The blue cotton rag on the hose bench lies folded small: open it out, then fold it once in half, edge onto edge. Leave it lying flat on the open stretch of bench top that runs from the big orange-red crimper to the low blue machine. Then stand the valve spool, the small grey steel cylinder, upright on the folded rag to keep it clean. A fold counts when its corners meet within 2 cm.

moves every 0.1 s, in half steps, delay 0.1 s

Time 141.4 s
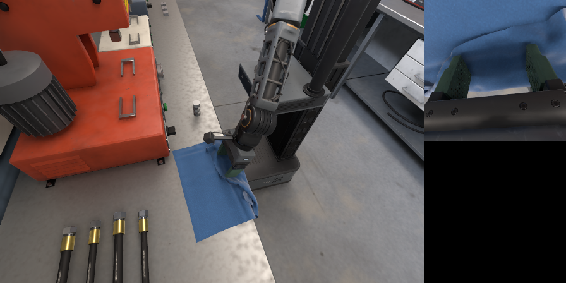C554 R512644334464593489472500596075e551543401

R496504505
hold
hold
R498504497500502500500
R498504487500506500500
R497504478500510500500
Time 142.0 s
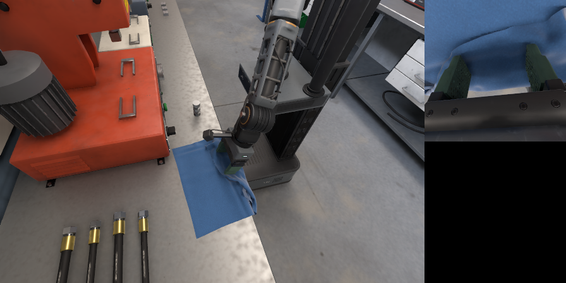C554 R511644335464593490473500596075e550543400

R496504473500512500500
R498504472500512500500
R499502474500510500500
R497502475498510501500
R497504475498512501500
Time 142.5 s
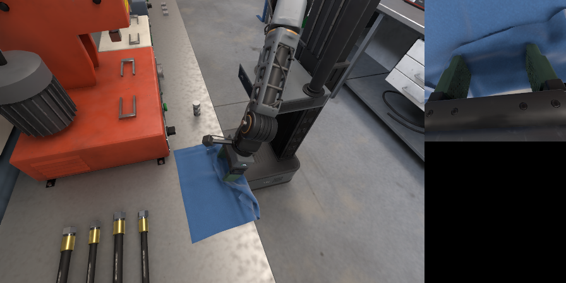C554 R511644329464593494482500598075e550547397

R498504472500512500500
R498504472500510500500
R498504480500510500500
R498504490
hold
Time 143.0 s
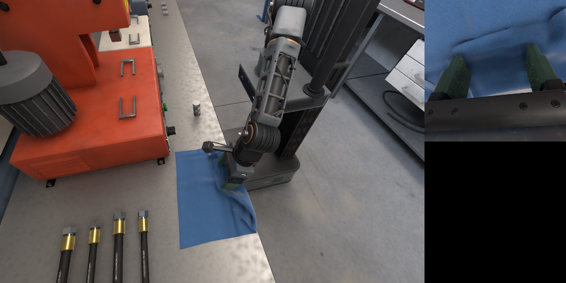C554 R511644322463593497492500600075e550553392

hold
R498502501
R495504511
R490504524
R487504534500502500500
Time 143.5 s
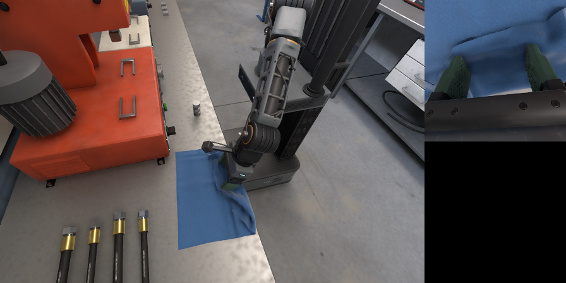C554 R510644323463593497493500600075e550552393

R486504536
R486504536500502500500
R486504536
R487504534498502501500
R487504534
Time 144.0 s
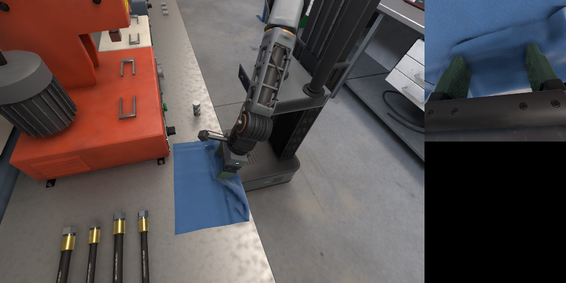C554 R507644333463593497494500600075e549546398

R486504536500502500500
R487504534
R491504521500502500500
hold
hold
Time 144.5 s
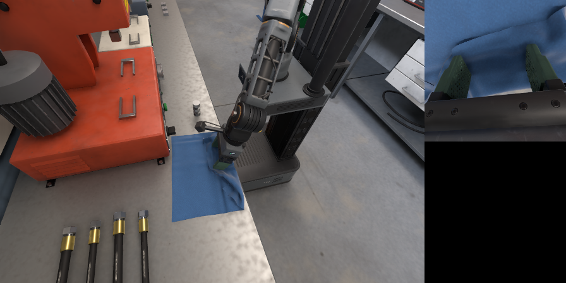C554 R505644340463593498495500600075e548543401

hold
R498494501
R498486501500500500490
R499468496498500501490
R502454489500498500475
R504458468500490500500
